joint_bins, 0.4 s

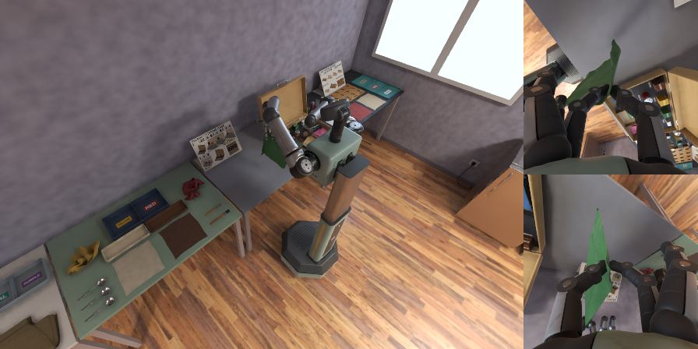R joints 90 29 -87 140 -84 -24 73, 405 -28 330, 35 28 -89, -59 81 1, 0, tips 0 -12 143, 23 77 145, 0 4 144, -23 77 145. L joints 122 -2 -131 70 -60 43 -47, 618 16 402, 0 0 -100, 87 -49 0, 0, tips 0 7 144, 23 -77 145, 0 -6 149, -23 -78 145. Torso joints 892. Base. Camera -487 985 1618, 50 -41 -76, -64 -77 -1

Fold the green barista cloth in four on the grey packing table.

150 109 121 115 128 162 149 0 128 128 128 128 128 128 128 128 128 128 128 128 123 129 129 129 129 123 69 0 128 128 128 128 128 128 128 128 128 128 128 128 128 128 128 128
